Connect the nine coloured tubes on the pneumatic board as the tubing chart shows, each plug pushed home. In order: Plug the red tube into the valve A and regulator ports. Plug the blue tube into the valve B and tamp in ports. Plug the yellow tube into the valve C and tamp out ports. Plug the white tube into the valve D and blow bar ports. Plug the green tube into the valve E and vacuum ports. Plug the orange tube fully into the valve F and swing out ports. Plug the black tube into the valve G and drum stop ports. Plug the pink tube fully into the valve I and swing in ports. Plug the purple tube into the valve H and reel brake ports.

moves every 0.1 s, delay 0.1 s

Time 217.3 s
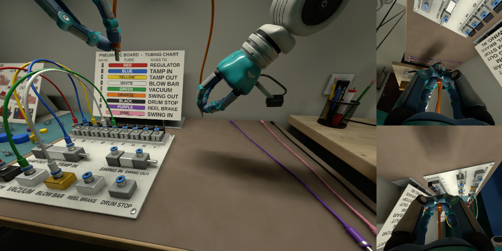C525 R510522322443577527420455460004t500496622i505500623m500513621r487500621e596440286 L467491308552584517421539548004t500503621i507500623m500486621r487500621e376471273 E500525

R499498499 L499498498 B502500538
R498498499 B502501551
B503503554
L500499500 B503505549
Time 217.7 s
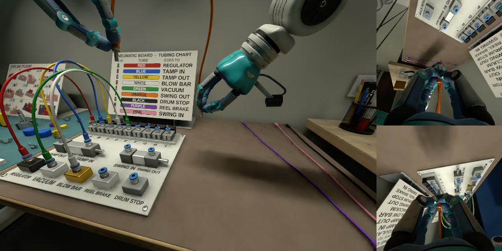C525 R509522323443577527420455459004t500496622i505500623m500513621r487500621e595440288 L467491308552584517421539548004t500503621i507500623m500486621r487500621e375471271 E500525

R500499500 B502506534
B501508515
R502498499 L502498499
R502497498
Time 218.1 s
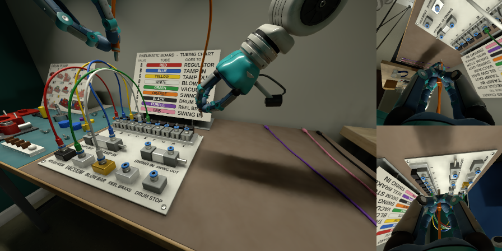C525 R509522322443577527420455460004t500496622i505500623m500513621r487500621e596440285 L467492308552584517421539548004t500503621i507500623m500486621r487500621e376471273 E500525

hold
hold
hold
hold
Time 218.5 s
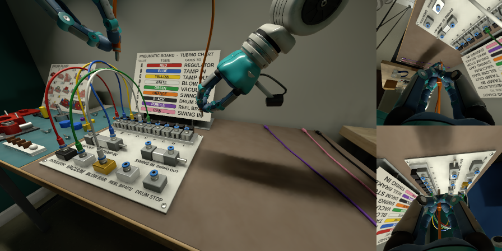C525 R510522323443577527420455460004t500496622i505500623m500513621r487500621e596440285 L468492308552584517421539548004t500503621i507500623m500486621r487500621e376471274 E500525

B500500500
hold
R500498498 L500498498
hold
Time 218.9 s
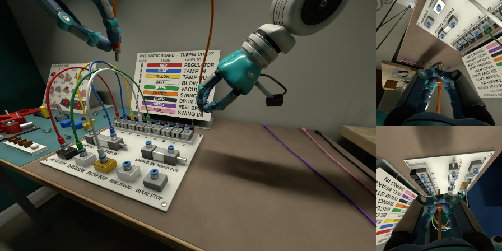C525 R510522323443577527420455459004t500496622i505500623m500513621r487500621e596440286 L468491308552584517421539548004t500503621i507500623m500486621r487500621e376471274 E500525

hold
R494500505 L503505500500498499500
R487501511 L508514501501496499500
R478505521 L513525505502493498500
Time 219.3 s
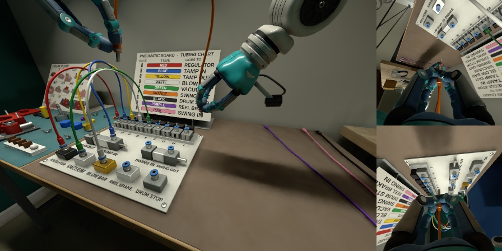C525 R508523324443577527420455459004t500496622i505500623m500513621r487500621e593442287 L469494308552583518421539546004t500503621i507500623m500486621r487500621e377473275 E500525

R472508529500501500500 L518532507502490496500
R467508533501501501500 L521538507502488496500t500494497i487500493m500509496r509500496
R464507534501501501500 L522541507502487496500t500496498i490500494m500507497r506500497
R464509533 L521542507503488496500t500495497i488500493m500508496r508500496
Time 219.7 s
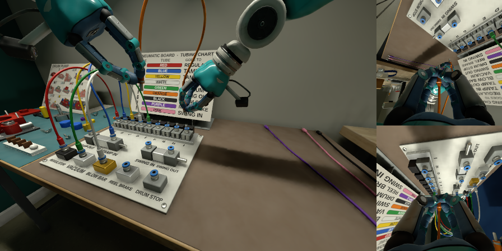C525 R495527337442577527420454460004t500496622i505500623m500513621r487500621e581453294 L477509312552580529416542535005t500503622i507500623m500486622r487500622e382483278 E500525

R463511532 L519543507502489497500t500493496i486500492m500511495r510500495
R464513528e460532506 L515543507502492498500t500491494i484500489m500513493r512500493
R468514522 L510542506502495498500t500490494i482500488m500515492r514500492
R475515514 L505535503501498499500t500489492i480500486m500517490r516500490
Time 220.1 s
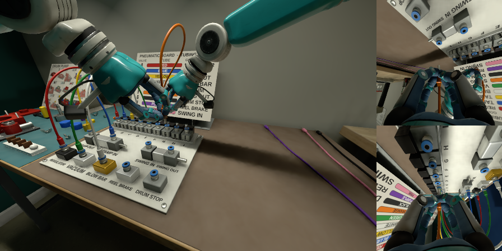C525 R479533350442577527420454460004t500496622i505500623m500513621r487500621e564468297 L484528315551577538414545524004t500503621i507500623m500486622r487500621e387497278 E500525

R484515508501501501500 L502527501t500494496i486500492m500510495r510500495
R492511504t500510494i482500488m500486492r515500492 L502517499t500497498i490500494m500507497r506500497
R497507501t500506497i488500493m500492496r509500496 L501509499t500495498i487500493m500509496r509500496
Rt500504497i490500494m500495497r507500497 L500503499t500496498i489500494m500507497r506500497
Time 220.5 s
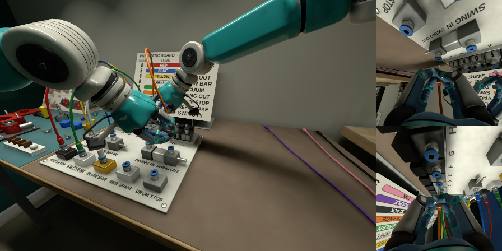C525 R473539353442576528421454461004t500495622i506500623m500513621r487500621e558475296 L485539316551577539414545523004t500503621i508500623m500485622r487500622e388503277 E500525

Rt500505497 Lt500494496i487500492m500510495r509500495
Rt500507496i488500493m500493496r508500496 Lt500493495i484500490m500512494r511500494
Rt500508495i486500491m500490495r511500494 Lt500491494i482500488m500514492r513500492
Rt500510494i484500489m500488494r513500493 Lt500490494i480500487m500516491r515500491
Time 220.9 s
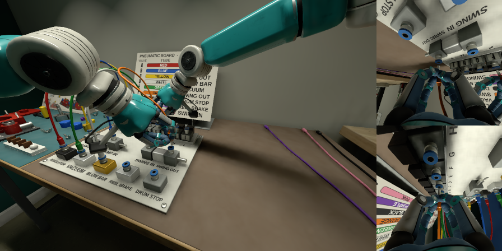C525 R473539353442576528420454461006t500494622i506500623m500514621r486500621e558475296 L485540316551577539414545523004t500502621i507500623m500485622r487500621e388503277 E500525

Rt500511493i482500488m500486493r515500492 Lt500489493i479500485m500518489r517500489
Rt500512492i480500486m500484491r517500490 Lt500494497i485500491m500511495r511500495
R500499500t500514491i479500484m500482489r518500489 L499499499t500496497i486500492m500510495r509500495
R500501500i479500485 L499501499t500494496i484500490m500512494r512500494
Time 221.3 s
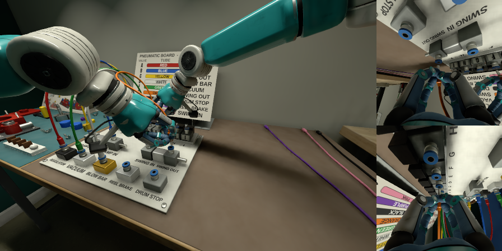C525 R473539353442576528420454461005t500495622i505500623m500513621r487500621e558475296 L485540316551577539414545523003t500502621i507500623m500486622r487500621e388503277 E500525

R499503499t500513492 L498503499t500497498i489500494m500507497r507500497
R499503499 L499503500r506500497
R499503499 L500503500i488500493m500508496r507500496
R500503499 L500503499t500494497i485500492m500511495r510500495
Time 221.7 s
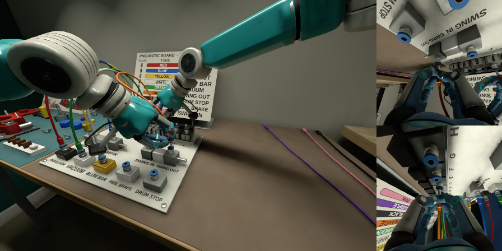C525 R473541354442576528420454461005t500495622i505500622m500513621r487500621e558477296 L485542317551577539414545523004t500502621i508500623m500485622r487500622e388504276 E500525

R500502498 L500502499t500493495i483500489m500513493r512500493
R500501499t500512493i480500487m500484491r516500491 L500502499t500491494i481500488m500515492r514500492
Rt500509494i484500489m500487493r513500493 Lt500490493i479500485m500517490r516500490
Rt500510493i483500488r514500492 Lt500490493i477500484m500519489r518500489
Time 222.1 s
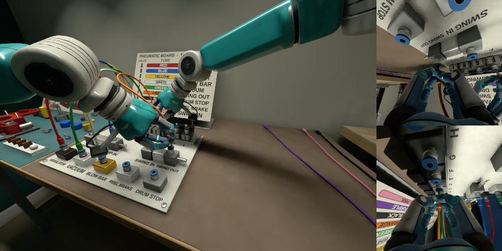C525 R472542354442576529421454461005t500495622i506500623m500513621r487500621e558478296 L485542317551576539414545524002t500501620i507500623m500486622r487500621e388504276 E500525

Rt500511492i480500486m500484491r516500490
Rt500513491i479500484m500482489r518500489
Rt500513492i479500485 L500502499
L500503499
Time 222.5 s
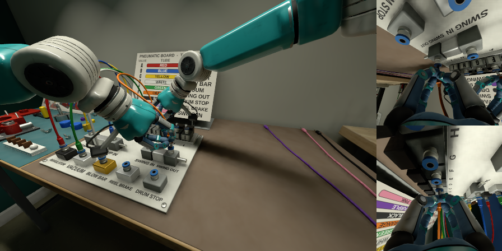C525 R472542354442576529421454461005t500495621i505500622m500513621r487500621e558478296 L485542317551576539414545524002t500501620i507500623m500486621r487500621e388504276 E500525

hold
hold
L500500499
L499496499
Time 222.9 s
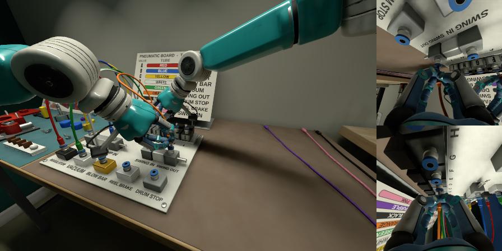C525 R472542354442576529421454461005t500496621i506500623m500513621r487500621e558478296 L485542317551576539414546524002t500501620i507500623m500486621r488500621e388504276 E500525

L500492500t500493495i481500487m500516491r515500491
L501491499t500495497i484500490m500513494r511500494
L500493499
hold
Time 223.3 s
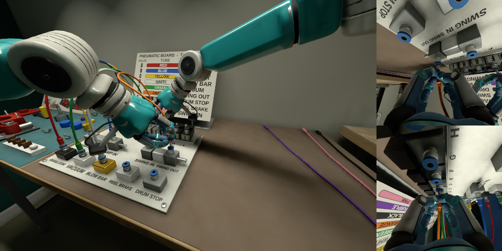C525 R472542354442576528421454461005t500496621i506500623m500513621r487500621e558478296 L485540316551577539414545523002t500501620i507500623m500486622r487500621e388503276 E500525

Lt500498499i489500494m500507497r506500497
hold
Lt500497498i488500493m500508496r507500496
Lt500495497i486500492m500510495r509500495
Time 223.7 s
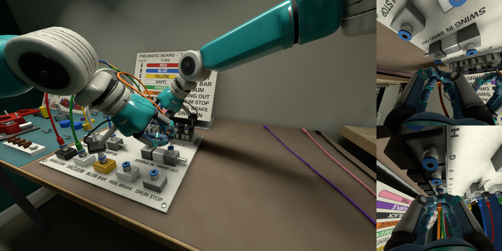C525 R472542354442576528421454461005t500496621i506500623m500513621r487500621e558478296 L485540316551577539414545523003t500502621i508500623m500485622r487500621e388503276 E500525

Lt500494496i484500490m500513493r511500494
Lt500492495i481500488m500515492r514500492
L501500500t500491494i479500486m500517490r516500491
L502501501t500490493i477500484m500519489r518500489
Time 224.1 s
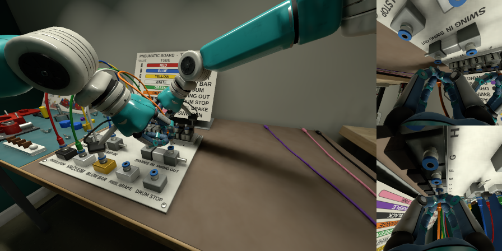C525 R472542354442576528421454461005t500496621i506500623m500513621r487500621e558478296 L485540316551577539414545523002t500501620i508500623m500485622r487500621e388503276 E500525

L501503501
L501504500t500494496i482500488m500514492r513500492
L501504499t500499500i489500494m500508497r506500497
L500503499
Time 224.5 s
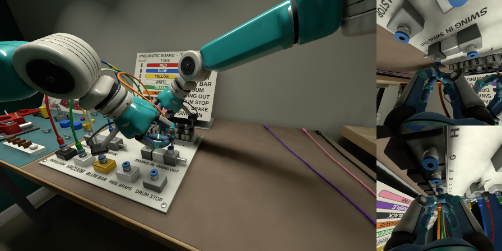C525 R472542354442576528421454461005t500496621i506500623m500513621r487500621e558478296 L485542317551577539414545523001t500500620i508500623m500485622r488500621e389504276 E500525

L500503499t500497498i487500492m500510495r508500496
Lt500495496i484500490m500512494r511500494
Lt500494495i482500488m500514492r513500493
Lt500493495i480500487m500516491r515500492
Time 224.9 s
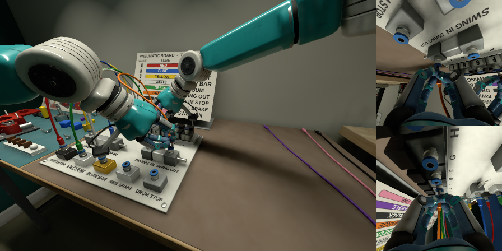C525 R472542354442576529421454461005t500496621i506500623m500513621r487500621e558478296 L485542317551576539414545524002t500500620i508500623m500485622r487500621e388504276 E500525

Lt500492494i478500485m500518489r517500490
L500501499t500491494i477500484m500519489r518500489
L500499499
L500496499
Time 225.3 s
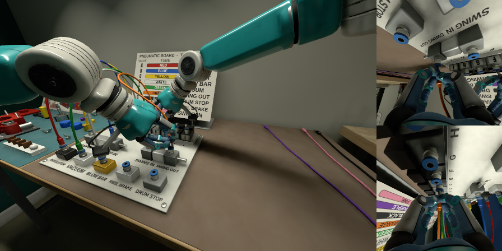C525 R472542354442576528421454461005t500496621i506500623m500513621r487500621e558478296 L485542317551576539414545523001t500500619i508500623m500485622r487500621e388504276 E500525

L500493499
L500492499t500496498i483500490m500514493r512500494
R501500499500500499500 L500494499t500499500i489500494m500508496r506500497
hold
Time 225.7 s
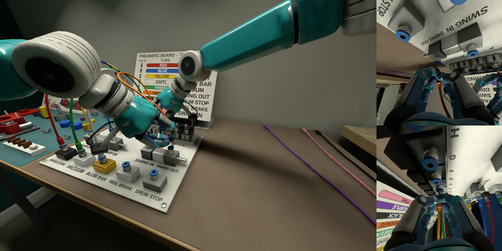C525 R472542354442576528421454461005t500496621i506500623m500513621r487500621e558477296 L485541317551577539414545523001t500500620i508500623m500485622r488500621e388503277 E500525

Li487500493m500509496r507500497
Lt500497497i485500491m500511494r509500495
Lt500495496i483500489m500514493r511500494
Lt500494495i481500487m500516491r513500492
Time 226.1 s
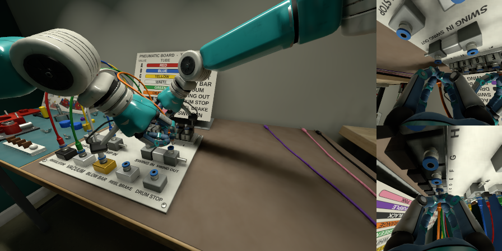C525 R472542354442576529420454460005t500496621i506500623m500513621r487500621e558477296 L485540317551577539414545523002t500500620i508500623m500485622r488500621e388503277 E500525

Lt500493495i479500486m500518490r515500491
L499498500t500492494i477500484m500520488r517500489
L498499501
L498501501
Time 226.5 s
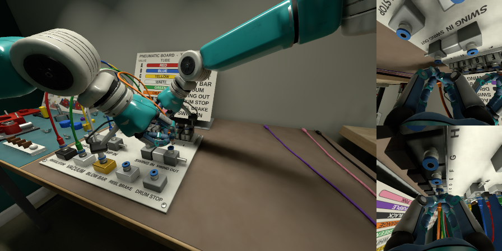C525 R472542354442576529420454460005t500496621i506500623m500513621r487500621e558477296 L485540317551577539414545523001t500499619i508500623m500485622r489500621e388503277 E500525

L498503500t500492495r516500490
L499503499
L500503499
L500502499t500496498i483500490m500514493r510500495
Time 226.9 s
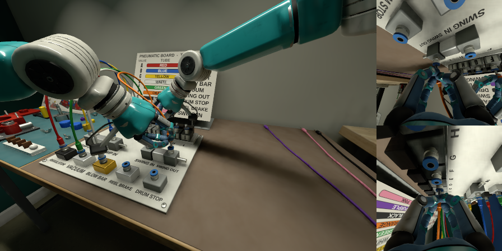C525 R472542354442576529420454460005t500496621i506500623m500513621r487500621e558477296 L484542317551577539414545523001t500499619i508500623m500485622r490500620e388504276 E500525

Lt500501500i489500494m500508496r504500498
R500500499 Lt500499500i488500493m500509496r505500498
Lt500500499i488500494m500508497r504500498
Lt500498499i486500492m500510495r507500497
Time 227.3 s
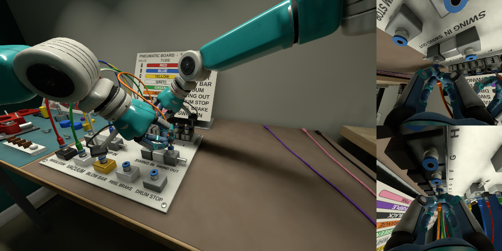C525 R472542354442576529420454460005t500496621i506500623m500513621r487500621e557477296 L484543317551577539414545523002t500500620i508500623m500485622r489500621e388504276 E500525

Lt500497498i485500491m500511494r508500496
R501501498 L501500499t500495497i482500488m500515492r511500494
R502502498 L502501498t500494496i480500487m500517491r513500492
R503504497 L502503498t500492495i478500485m500519490r515500491
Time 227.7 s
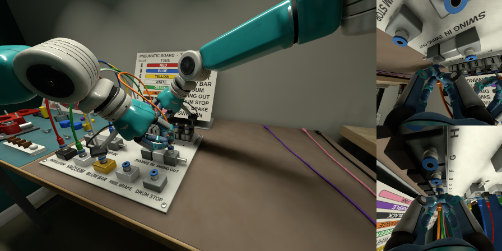C525 R472542354442576529420454460005t500496621i505500622m500513621r487500621e558477296 L484543317551577539414545523001t500499619i508500623m500485622r489500621e388504276 E500525

R503506497 L501505498i477500484m500520489r516500490
R502507498 L501505498t500493495
L500504498
hold
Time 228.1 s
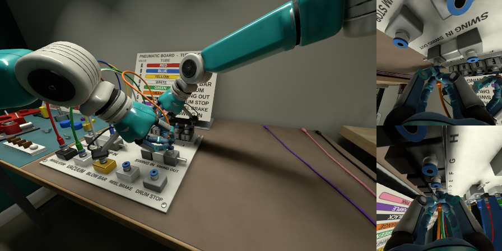C525 R473543353442576529421454460005t500496622i505500622m500513621r487500621e558478297 L485544317551576540414545524000t500498619i508500623m500485622r489500621e388505275 E500525

hold
Lm500520488
hold
Rt500514491i477500483m500481488r520500488 L501502499t500492494i475500482m500522487r518500488
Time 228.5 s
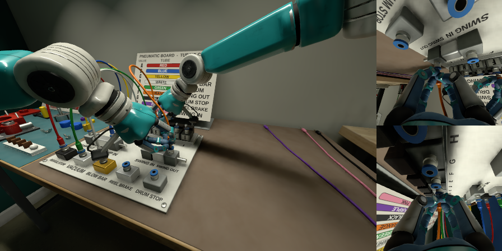C525 R473544353442576529421454460004t500496622i505500622m500513621r487500621e558478296 L484544317551576540414545524000t500498619i508500623m500485622r489500621e388505275 E500525

R501505499t500522482i467500468m500470476r531500475 L501505499t500484486i465500468m500533475r529500476
R501508499t500526477i463500460m500465469r535500468 L500508499t500480481i461500459m500537467r534500469
R502511498r536500468 L500511499
R502514498 L500513499m500538466
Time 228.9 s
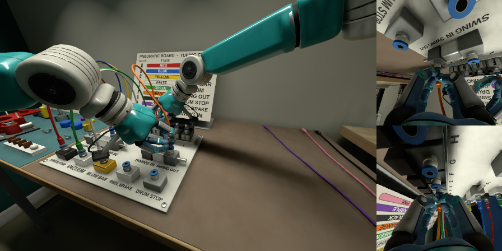C525 R473544354441575529421454460002t500498620i505500622m500513621r487500621e558479297 L484545317551576540414545524000t500493615i505500622m500484622r492500619e388507275 E500525

R502516498 L500510502t500492493i468500466m500536467r526500476
R502515498 L499509501t500493495
R502515498 L500509502t500515514i502500504m500502502r495500506
R501516499 Li503500505
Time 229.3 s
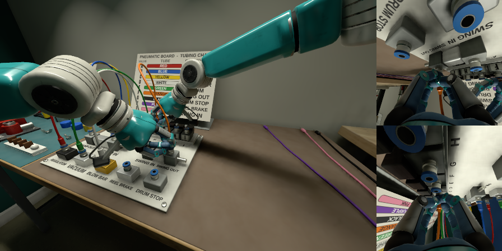C525 R473546354440574530421453460002t500498620i505500622m500513621r487500621e558481297 L484548316552576540414546524000t500487609i500500618m500486621r493500617e388508275 E500525

Lm500504501
L501510503m500503499r502500502
R502516498 Lm500503498r504500501
R502515498 L501510503r505500500
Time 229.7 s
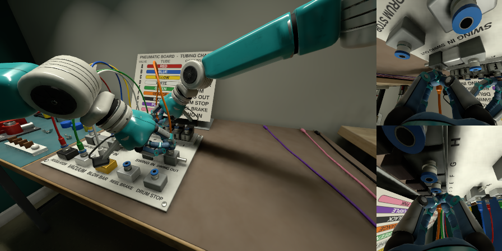C525 R473546354440574530421453460002t500498620i505500622m500513621r487500621e559481297 L484547317552576540414546524000t500487613i499500620m500483625r489500624e387508275 E500525

R501510498 L502505503r507500499
R501503499 L502498504t500506507i496500498m500515493r512500493
R501501499e497496500 L503497504t500496500i480500484m500531480r528500479
Re496496500 Lt500487490i468500466m500543463r538500461
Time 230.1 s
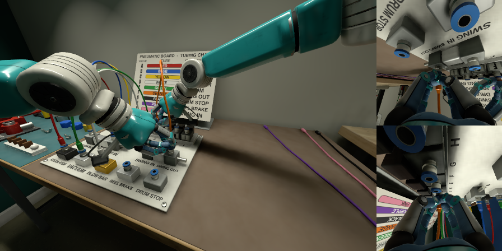C525 R473545353441576529421454460002t500498620i505500622m500513621r487500621e558479296 L484546316551577539414545523000t500488614i501500621m500483625r492500624e388506275 E500525

Lt500485486i466500461m500545458r539500458
Li466500462r538500459
Li467500464
Rt500521482i465500464m500467472r534500471 Lt500491490i470500469m500543462r536500464
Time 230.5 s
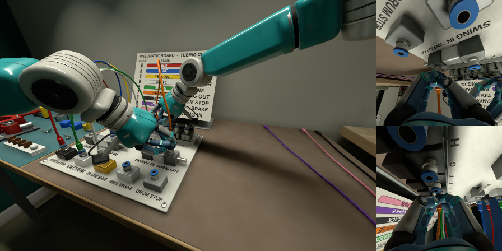C525 R473545353442576529421454460002t500498620i505500622m500513621r487500621e558479296 L484547316551577539414545523000t500484612i499500619m500482625r493500623e388507275 E500525

R500500499t500507492i480500482m500479486r521500485 Lt500506501i486500487m500530480r521500482
R500499499t500488501i505500498m500500499r501500499 Lt500528509i512500501m500507495r496500497
R501498499t500480503i517500501m500509502r491500502 L502497501t500536511i523500504m500495499r484500501
R501497498m500511502r489500502 L501495501i521500504m500493499r484500502
R500497499m500511503r489500503 L500495501t500524509m500492499r482500503
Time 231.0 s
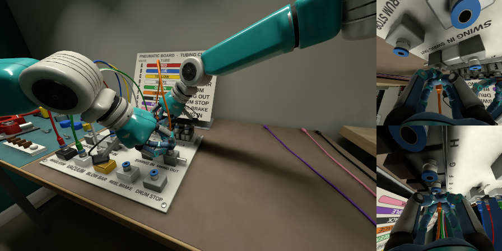C525 R474545353442576528420454461019t500485622i513500622m500516621r484500622e558478296 L484547316551577539414545523009t500505618i513500622m500482623r487500621e388506275 E500525

R501497499t500495501m500506501r493500501 L499496499t500509502m500494500r491500501
Rt500499500m500501500r499500500 Lm500498500r498500500
Rm500499500
Lt500502501m500501501
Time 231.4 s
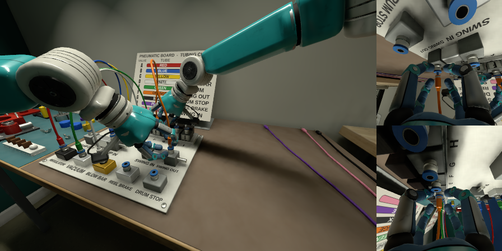C525 R474545353442576528420454461033t500477623i522500623m500524623r476500623e558478296 L484546316551577539414545523031t500521623i522500623m500476623r476500623e388506275 E500525

Rm500499500 Lm500501500
Rr501500500 Lm500501500
L500497499t500501500
L501494499
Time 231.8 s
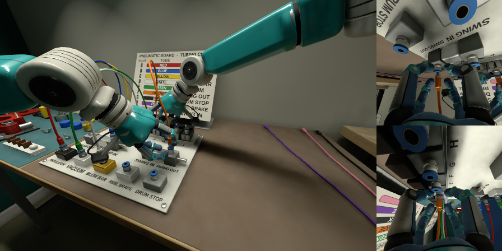C525 R474545353442576528420454461032t500478623i523500623m500523623r477500623e558478296 L484546316551577539414545523032t500522623i522500623m500477623r477500623e388506275 E500525

L501490499
L502487499
L502486500
L502487500
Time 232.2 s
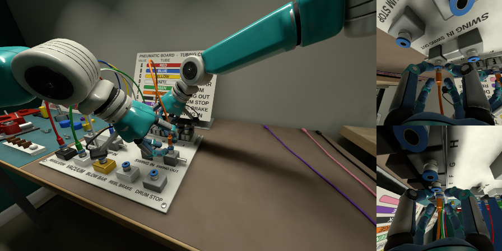C525 R474545353442577528420454461032t500478623i523500623m500523623r477500623e558478296 L485542316551577539414545523033t500523623i522500623m500477623r477500623e388504276 E500525

L501490499
hold
L500497499
hold
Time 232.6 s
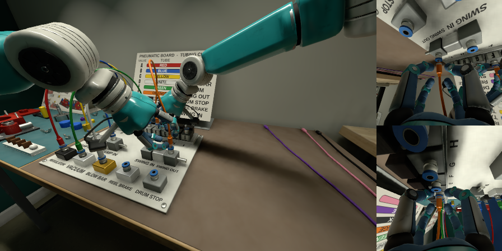C525 R474545353442577528420454461032t500478623i523500623m500523623r477500623e558478296 L485539316551577539414545523033t500523623i522500623m500477623r477500623e388503277 E500525

hold
Lt500494500i495500500m500505500r505500500
hold
Lt500494500i495500500m500505500r505500500
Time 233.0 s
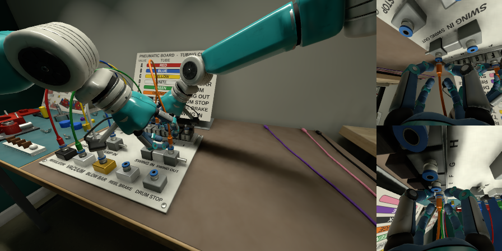C525 R474545353442577528420454461032t500478623i523500623m500523623r477500623e558478296 L485539316551577539414545523028t500520623i521500623m500479623r479500623e388503277 E500525

Lt500494500i494500500m500505500r505500500
Lt500494500i494500500m500505500r505500500
Lt500494500i494500500m500505500r505500500
Lt500494500i494500500m500505500r505500500
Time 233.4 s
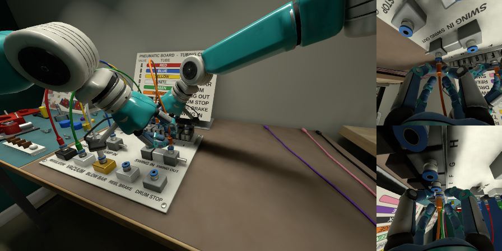C525 R474545353442576528420454461032t500478623i523500623m500523623r477500623e558478296 L485539316551577539414545523015t500513624i514500624m500484623r484500623e388503277 E500525

Lt500494500i494500500m500505500r505500500
Lt500494500i494500500m500505500r506500500
Lt500494500i494500500m500506500r506500500
Lt500494499i492500500m500506499r507500499
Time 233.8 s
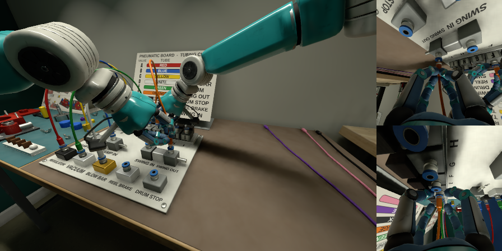C525 R474545353442576528420454461032t500478623i523500623m500523623r477500623e558478296 L485539316551577539414545523005t500507624i509500624m500488624r489500624e388503277 E500525

Lt500493499i491500501m500507499r508500499
Li490500499m500509499r510500500
Lt500493498i494500497m500510500r504500498
Lt500491495i488500494m500514497r511500494
